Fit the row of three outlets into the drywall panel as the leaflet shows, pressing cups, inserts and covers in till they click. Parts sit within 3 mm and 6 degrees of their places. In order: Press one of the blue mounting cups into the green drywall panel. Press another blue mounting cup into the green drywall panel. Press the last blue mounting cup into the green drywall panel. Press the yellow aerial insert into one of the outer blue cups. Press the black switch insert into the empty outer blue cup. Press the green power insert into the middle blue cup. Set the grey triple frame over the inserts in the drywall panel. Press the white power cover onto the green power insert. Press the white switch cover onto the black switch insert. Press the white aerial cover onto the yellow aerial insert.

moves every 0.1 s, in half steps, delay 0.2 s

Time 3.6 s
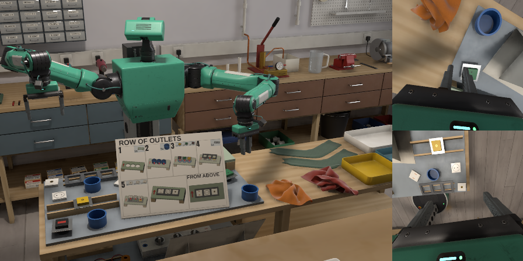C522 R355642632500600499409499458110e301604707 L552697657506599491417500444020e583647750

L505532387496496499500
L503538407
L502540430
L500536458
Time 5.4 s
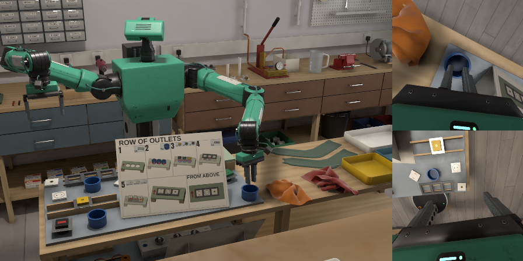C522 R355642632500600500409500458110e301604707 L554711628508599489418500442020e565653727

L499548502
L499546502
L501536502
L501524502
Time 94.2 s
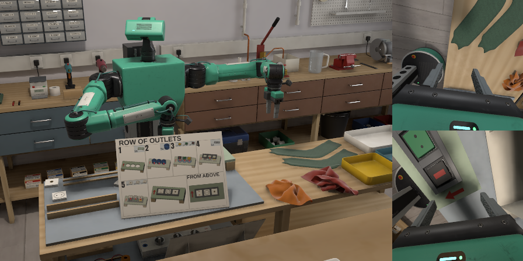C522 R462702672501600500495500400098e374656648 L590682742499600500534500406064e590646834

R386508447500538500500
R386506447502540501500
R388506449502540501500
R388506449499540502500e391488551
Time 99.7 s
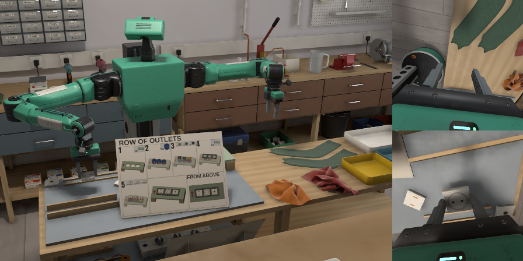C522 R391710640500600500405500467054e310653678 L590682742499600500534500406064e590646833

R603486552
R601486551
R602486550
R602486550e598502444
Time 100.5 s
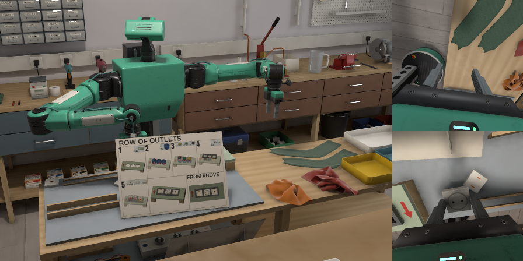C522 R438704661499600500405500467054e350657653 L590682742499600500534500406064e590646833

R600486549
R602486550
R601488551e619494494
R601488551e620492503
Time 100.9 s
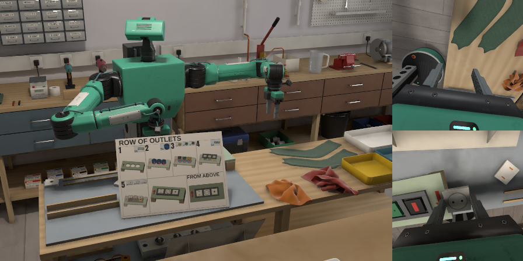C522 R461702672499600500406499467054e377657648 L591682742499600500534500406064e590646833

R601490551e618496511
R600496549e612498517
R589504544e600502522
R574514537e581508522
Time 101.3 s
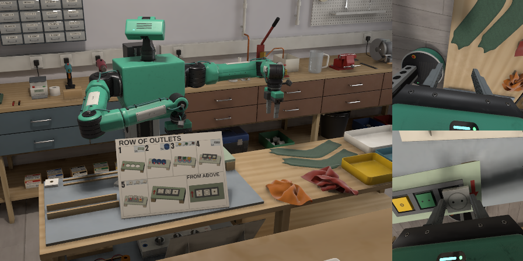C522 R484700682499600500406499467054e403656650 L591682742499600500534500406064e590645834

R551520526e552508516
R525524514e528512511
R507520504
R500508500501500498500
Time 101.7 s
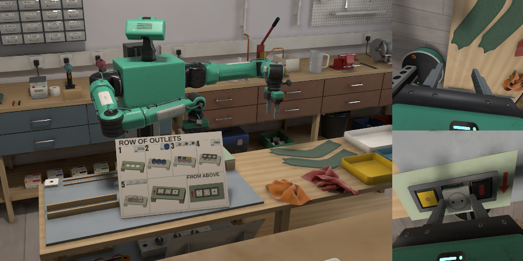C522 R499704689499600500406499467054e415657653 L591682742499600500533500406064e590646833

hold
hold
hold
hold
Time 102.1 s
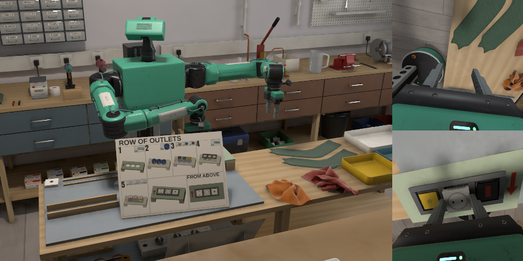C522 R499706689500600500406500467054e415658653 L590682742499600500534500406064e590646833

R494498500
hold
hold
hold
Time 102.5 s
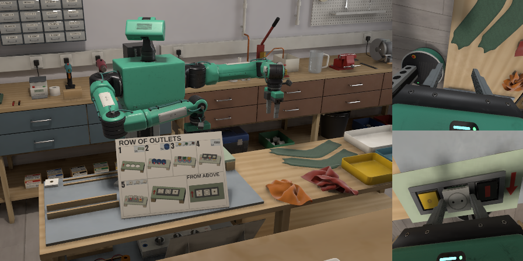C522 R499706689500600500406500467054e415658653 L591682742499600500534500406064e590646833

R498500501
R498504499502500499500
R498506499
R498506501
R498504501
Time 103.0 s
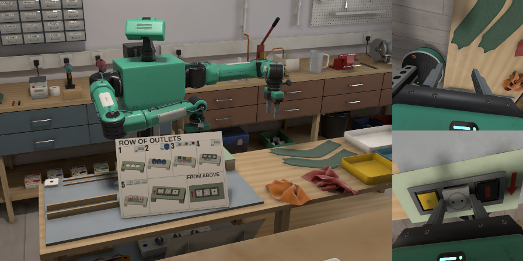C522 R499707689500600501406501467054e415659653 L591682742499600500534500406064e590646833

R498504501
R498504501
R498504501
R498504501
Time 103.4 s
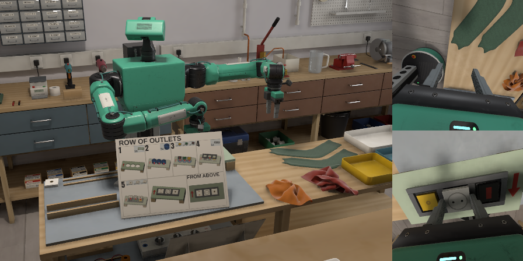C522 R499708689500600501406501467054e414660653 L591682742499600500534500406064e590646833

R498504501
R498502501
hold
hold
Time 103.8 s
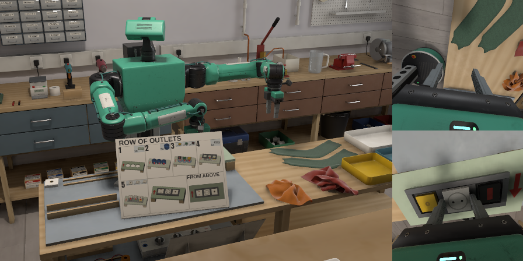C522 R499709689500600501406501467054e414661653 L591682742499600500534500406064e590646833

R498504501
R498510501
R498512501
R498510501
R498504501
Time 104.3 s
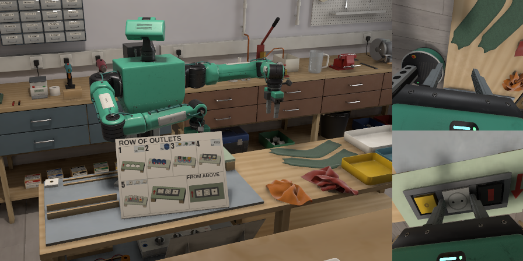C522 R499710689500600501406501467054e414661653 L590682742499600500534500406064e590646833

R498498501
R498496501
hold
hold
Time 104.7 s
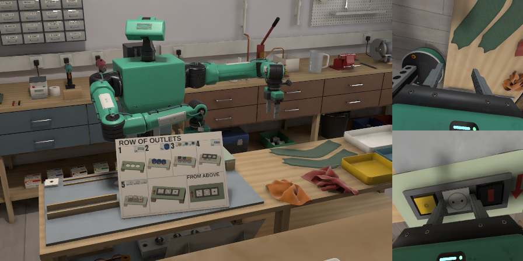C522 R499711689500600501406500467054e414662653 L591682742499600500534500406064e590646833

R498496501500500500514
R498496501500500500509
hold
hold
R498490501
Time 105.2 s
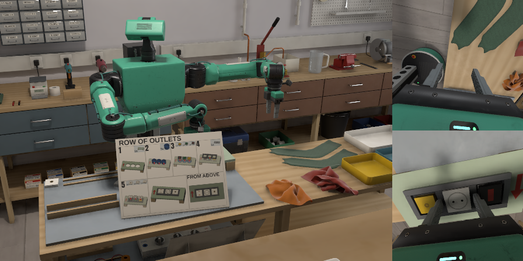C522 R499710689500600501406500467063e414661653 L591682742499600500534500406064e590646833

R496474501
R479462494498504499500
R453456482498512499500
R428462468500518500500
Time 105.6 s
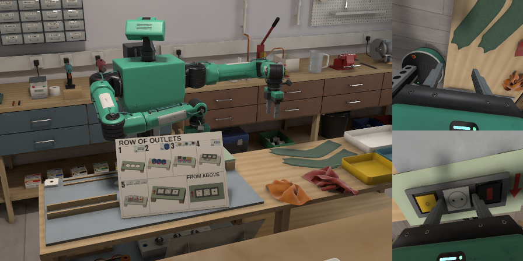C522 R499707689500600501406500467063e413659653 L591682742499600500534500406064e590646833

R408480458500520500500e407488476
R399496455500524500500 Le501500496
R397504454500526500500
R397508454500528500500
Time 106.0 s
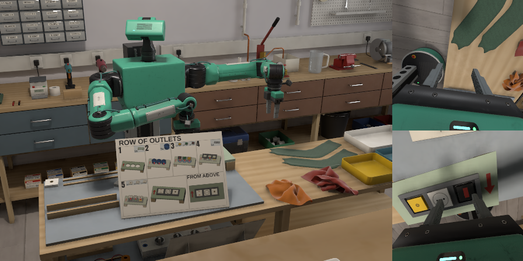C522 R482701681501600500402501480063e394656648 L590682742499600500533500406064e590646833

R397512454500528500500
R397512454500528500500
R397514454499528502500
R397514454499528502500
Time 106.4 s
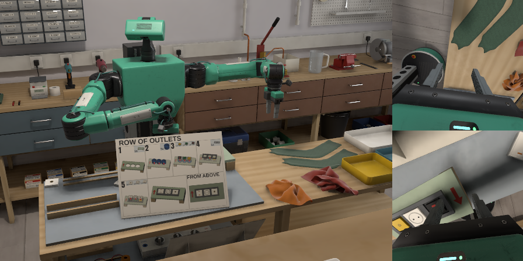C522 R460703672501600500400501501063e368658649 L590682742499600500534500406064e590646834

R399514455500528500500
R401518455500526500500
R404524457501524502500e402496540
R415528462499520502500
